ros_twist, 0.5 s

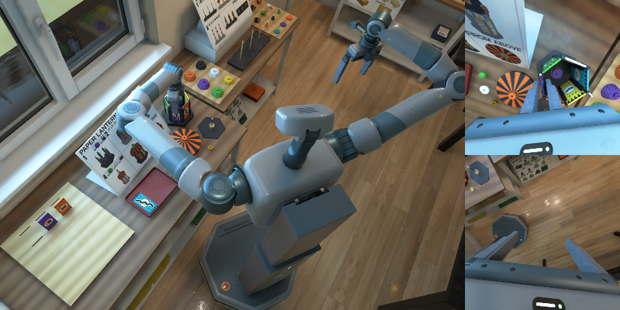R 360 -484 475, 0 0 -100, 0 -100 0, 128. L 701 171 130, -1 0 -100, 89 -45 -1, 20. Base. Camera -291 456 1490, 42 -28 -87, -41 -91 9

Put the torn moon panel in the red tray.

right_twist: {linear: {x: 0.000, y: 0.000, z: 0.000}, angular: {x: 0.00, y: 0.00, z: 0.00}}
right_gripper: {position: 0.128}
left_twist: {linear: {x: 0.000, y: 0.001, z: 0.013}, angular: {x: 0.01, y: -0.01, z: 0.00}}
left_gripper: {position: 0.000}
cmd_vel: {linear: {x: 0.000, y: 0.000}, angular: {z: 0.000}}
